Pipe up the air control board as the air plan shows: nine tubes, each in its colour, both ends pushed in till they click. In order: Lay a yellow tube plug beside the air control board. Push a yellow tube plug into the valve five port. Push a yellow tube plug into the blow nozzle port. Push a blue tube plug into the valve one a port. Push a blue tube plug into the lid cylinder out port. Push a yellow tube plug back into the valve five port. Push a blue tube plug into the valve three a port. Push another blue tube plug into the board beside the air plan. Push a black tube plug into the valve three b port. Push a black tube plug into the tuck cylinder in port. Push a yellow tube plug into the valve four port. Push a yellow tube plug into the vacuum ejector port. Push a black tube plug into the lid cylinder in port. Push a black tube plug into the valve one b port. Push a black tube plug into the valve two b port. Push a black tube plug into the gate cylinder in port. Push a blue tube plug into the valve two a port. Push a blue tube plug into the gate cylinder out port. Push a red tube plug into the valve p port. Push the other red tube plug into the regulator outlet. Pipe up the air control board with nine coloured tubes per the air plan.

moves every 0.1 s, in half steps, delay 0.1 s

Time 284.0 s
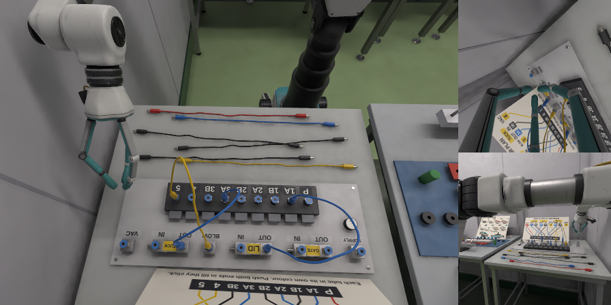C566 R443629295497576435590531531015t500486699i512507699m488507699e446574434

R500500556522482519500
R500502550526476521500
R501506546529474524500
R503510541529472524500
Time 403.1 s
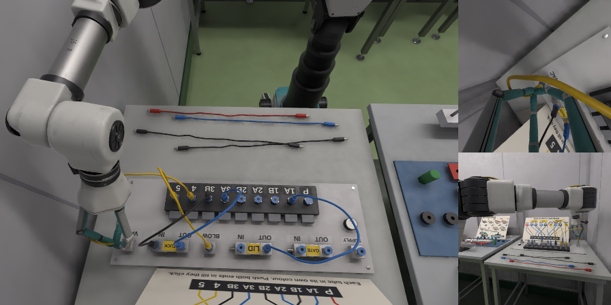C566 R440645264484590459589531533000t500494700i502502698m493501699e458576384

R505502507
R505502507
hold
hold
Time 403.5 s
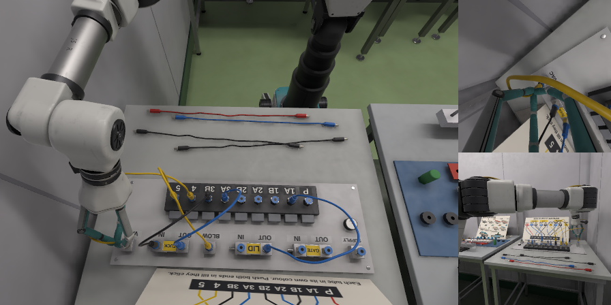C566 R440645264484590459589531533000t500494700i502502698m493501699e458576384

hold
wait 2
R502504504
hold
R504508504
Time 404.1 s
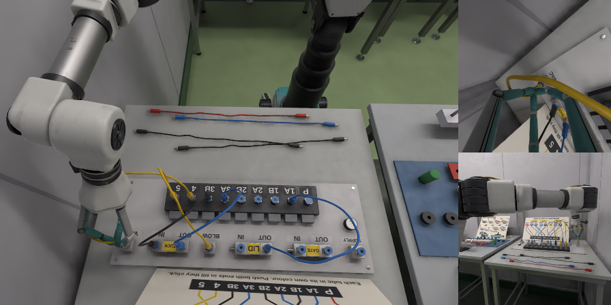C566 R440645265484590459589531533000t500494700i502502698m493501699e457576385

R504510504
R504512504
hold
R502514502
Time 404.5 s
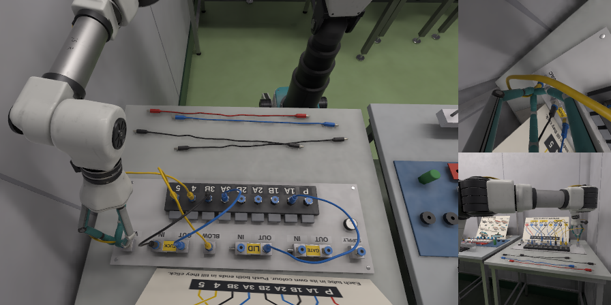C566 R440645265484589458589532533000t500494700i502502698m493501699e457576385

R502516502
R502518504
R502518504
R502520504
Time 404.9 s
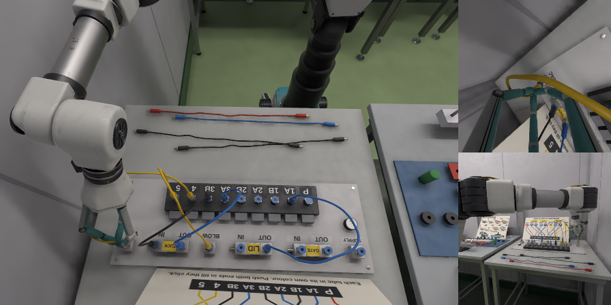C566 R440646265484589458589532533000t500494700i501501698m493501699e457577385

R502516502
R504516502
hold
R504518502
R504520502
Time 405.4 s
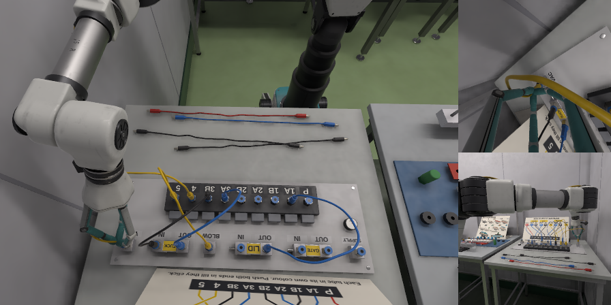C566 R440647265484589458589532533000t500493700i501501698m492501699e457577385

R504522502
R502522502
hold
hold
R502520502
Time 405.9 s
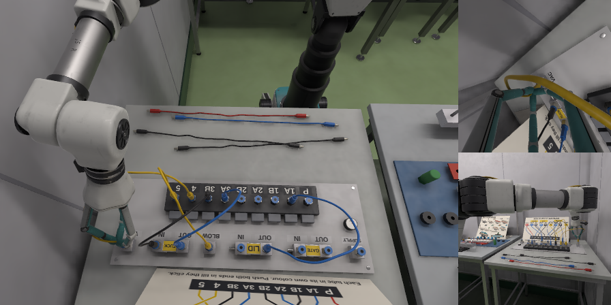C566 R440647265484589458589532533000t500493700i501501698m492500699e457577385

R502518502
R502516502
R502512502
R502510502
R504506502
R504504502
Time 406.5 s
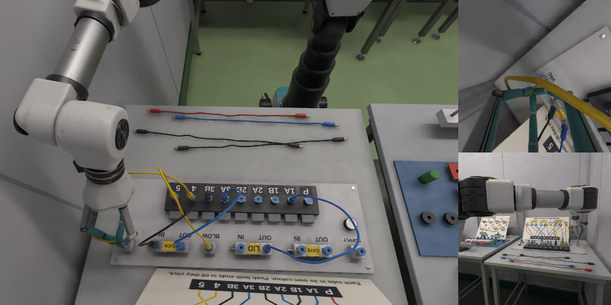C566 R440647265484589458589532533000t500493700i501501698m492500699e457577385

R504502502
R504500502
R504496502
R504494502
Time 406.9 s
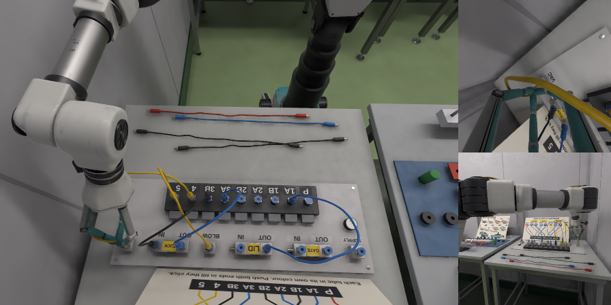C566 R440646265484590459589532533000t500493700i501501698m493501699e457577385

R504492502
R506490503
hold
hold
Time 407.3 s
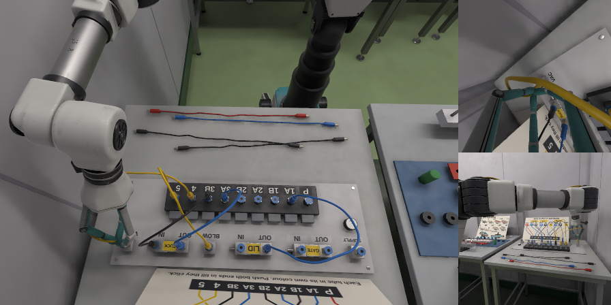C566 R440646265484590459589531533000t500494700i501501698m493501699e457576385

Rt500512496i492495497m514495496
Rt500513495i491494496m515495495
Ri490493496m516494495
R504494502m516494494
Rt500509496i494496497m512496496
Rt500499497i504502499m502502498
R504492504t500491499i512506501m494507500
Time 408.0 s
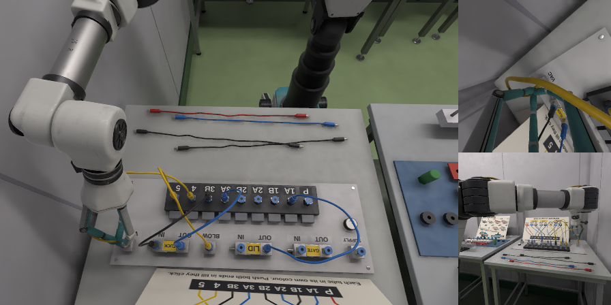C566 R440646265484590459589531533000t500493700i501501698m493501699e457576385

R504496504t500489500i514508502m492508501
R502494504t500490501m492506501
Rt500494500m497502500
Ri501500500
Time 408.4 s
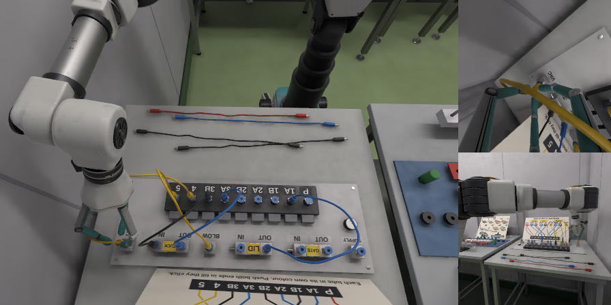C566 R441645265484590459589531533022t500482700i515509700m485509700e457576385

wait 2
Ri499499500
R504494504t500501500i498499500m501499500
R504488504t500507498i491495497m509495497
R504484504t500503500i499500500m502499500
R504482504t500504499i494497498m505497498
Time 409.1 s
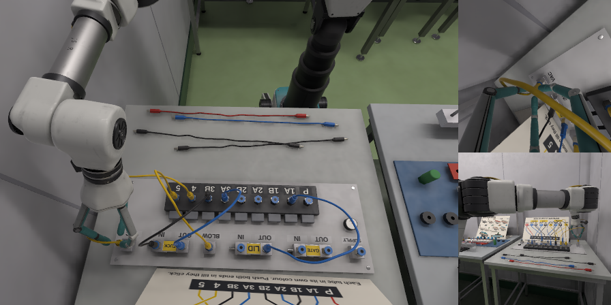C566 R440645265484590459589531533017t500483699i512507699m487507699e457576385

R504482504t500499501i504502502m496502502
R503482506m497502501
R503480506t500499501
R504480504
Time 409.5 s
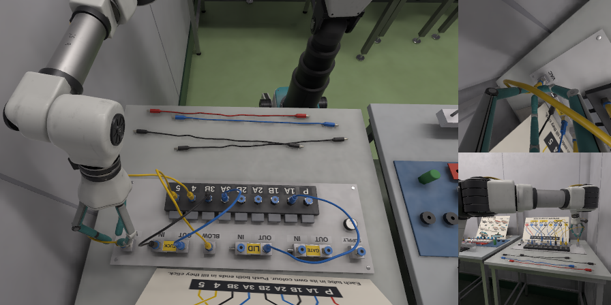C566 R441643266484590459589531533017t500484699i513507700m487507699e457575386

R504480504
R504482504
R506482505
R506482505
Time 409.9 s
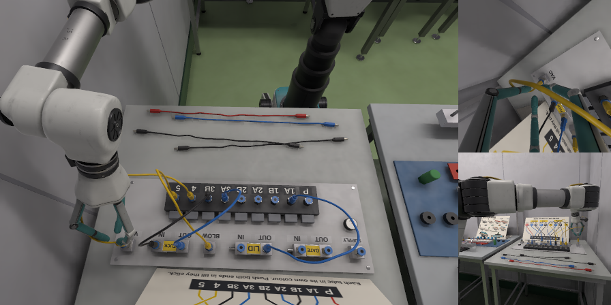C566 R441640266484590459589531533018t500485699i513507700m487508699e457575386

R504482504
R504482504
R503482506
R503482506
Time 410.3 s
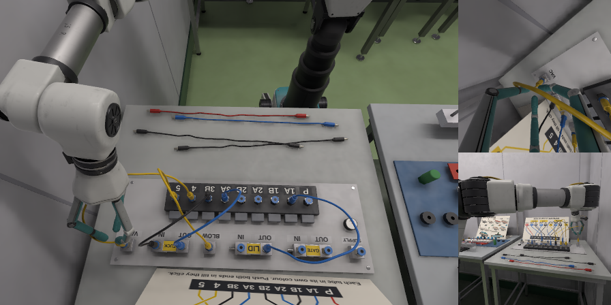C566 R441638266484590459589531533018t500485699i513507700m487508699e456574387

R503480506
R503480506
R503480506
R503482506
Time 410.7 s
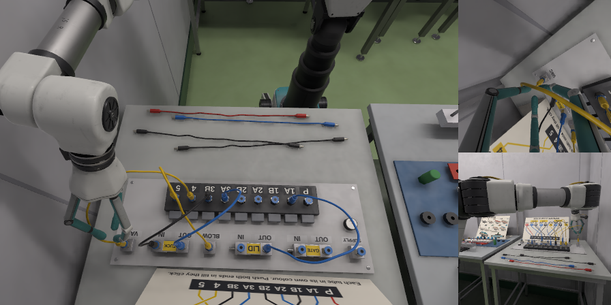C566 R441635267484590459589531533018t500485699i513507700m487508699e456573387

R504482504
R506482505
R506482505
R505480507
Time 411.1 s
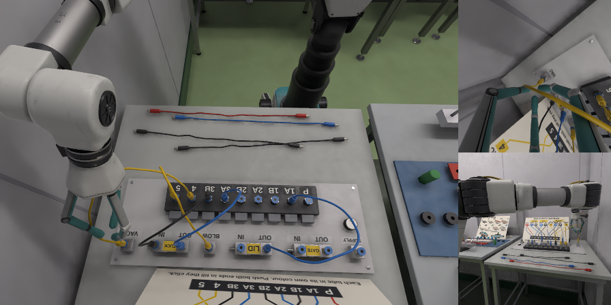C566 R441633267484590459589531533018t500485699i513507700m487508699e456573387

R503480506
R503482506
R504482504
R503482506
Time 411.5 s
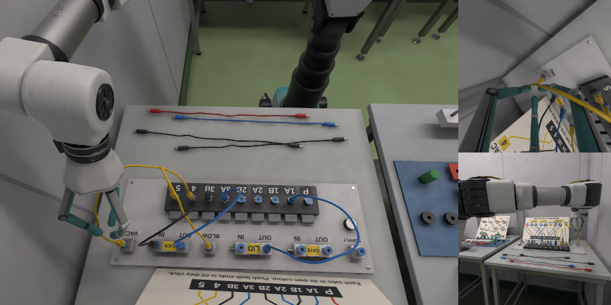C566 R442630268484590459589531533018t500485699i513507700m487508699e456572388

R503482506
R503482506
R503484506
R503482506
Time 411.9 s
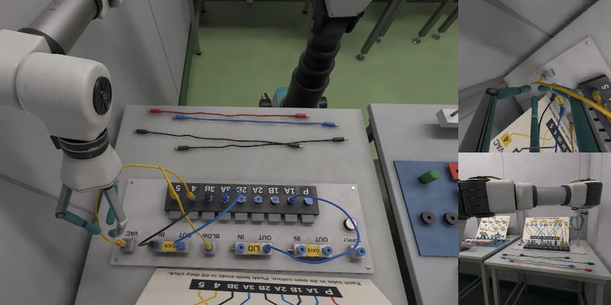C566 R442628269484590459589531533018t500485699i513507700m487508699e456572388

R501482506
R501482506
R503482506
R504482504
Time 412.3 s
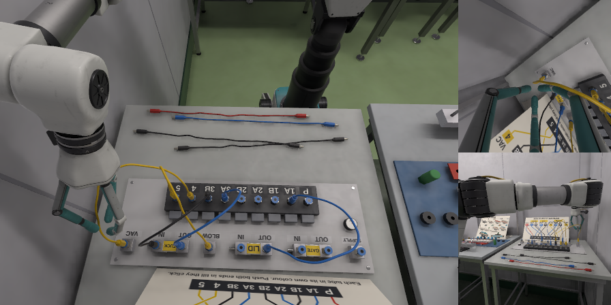C566 R442625269484590459589531533018t500485699i513507700m487508699e455571389

R504482504
hold
hold
hold
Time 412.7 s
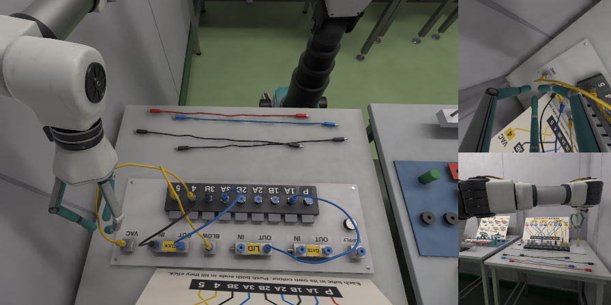C566 R442623270484590459589531533018t500485699i513507700m487508699e456570389

hold
R504476504
R503454506
R505426509
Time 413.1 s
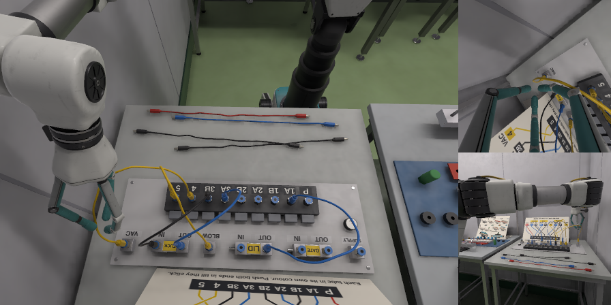C566 R442622270484590459589531533018t500485699i513507700m487508699e456570389

R509410513
R510406519502498502500
R509410529504496502500
R510416555509492505500
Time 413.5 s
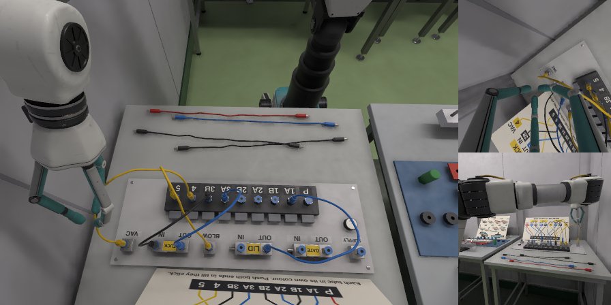C566 R442608272484590459589532534018t500485699i513507700m487508699e456566389

R509426582513488508500
R510444604515484510500
R509464614517482512500
R511490612523478513500e479504560
